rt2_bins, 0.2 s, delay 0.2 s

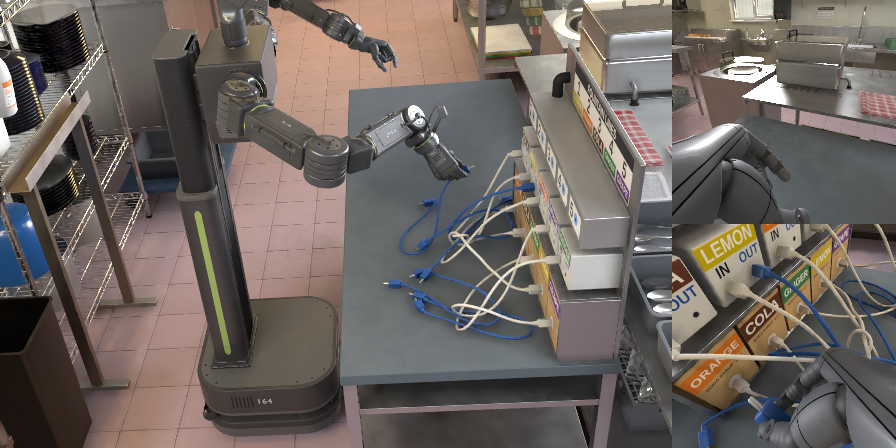R 606 -200 165, 54 50 -68, 31 -86 -40, 5, tips 17 26 105, 13 49 105, 6 38 53, -8 37 47, -18 35 43. L 445 355 228, 42 -50 -76, -77 -64 0, 17, tips 13 -19 104, 13 -60 105, 5 -37 62, -8 -34 56, -18 -33 50. Base. Camera 412 -1928 1178, -7 83 -55, 100 2 -9

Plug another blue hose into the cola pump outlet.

0 125 137 117 117 125 151 255 127 122 131 127 134 131 128 128 127 128 128 128 128 128 128 128 128 128 128 128 128 201 128 128 128 128 128 128 128 128 128 128 128 128 128 128 128 128 128 128
